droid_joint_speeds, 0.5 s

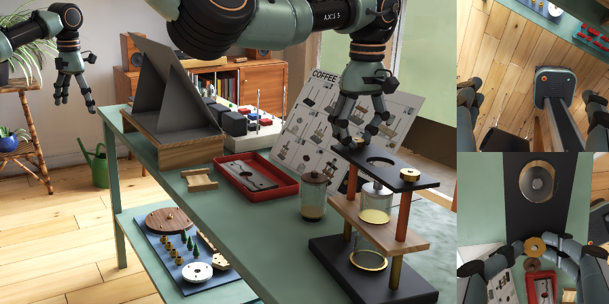R joints 18 44 71 42 -94 -166, 473 -554 241, 0 0 -100, -89 46 1, 21, tips 0 -19 143, 12 19 144, -12 19 145. L joints -4 0 111 0 -106 90, 390 238 193, 0 0 -100, 0 -100 0, 126, tips 0 75 145, 12 -74 147, -12 -74 147. Torso joints 940. Base. Camera -304 -889 525, 72 60 -36, 64 -77 0

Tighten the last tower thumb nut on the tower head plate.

[-0.02, 0.00, 0.03, 0.00, 0.01, 1.41, 0.96, 0.000, 0.006, -0.002, 0.000, -0.006, -0.001, 0.000, -0.006, -0.001, 0.00, 0.00, 0.00, 0.00, 0.00, 0.00, 0.00, 0.000, 0.000, 0.000, 0.000, 0.000, 0.000, 0.000, 0.000, 0.000, 0.000, 0.000, 0.000, 0.000]
